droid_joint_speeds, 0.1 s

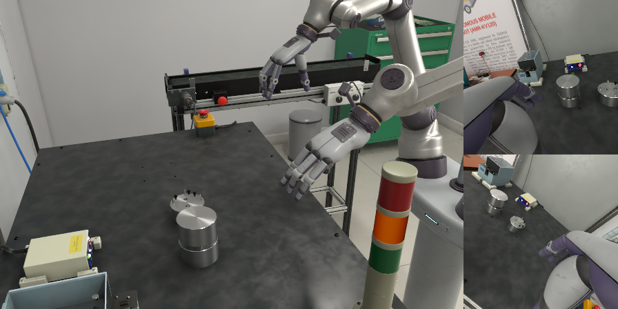R joints -30 13 94 -37 51 34, 515 -148 259, 0 0 -100, 99 13 0, 106, tips 16 -12 136, 28 115 137, 5 116 138, -18 116 134. L joints -12 15 110 -70 27 95, 595 223 189, 24 -29 -93, -88 -47 -8, 106, tips 17 12 136, 28 -115 137, 5 -116 138, -18 -116 134. Camera 909 943 633, -18 -88 -45, -98 22 -3

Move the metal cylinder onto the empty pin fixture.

[0.00, 0.00, 0.00, 0.00, 0.00, 0.00, 0.00, 0.000, 0.000, 0.000, 0.000, 0.000, 0.000, 0.000, 0.000, 0.000, 0.000, 0.000, 0.000, 0.16, 0.37, -0.35, -0.54, -0.18, 1.06, 0.00, 0.000, 0.000, 0.000, 0.000, 0.000, 0.000, 0.000, 0.000, 0.000, 0.000, 0.000, 0.000]
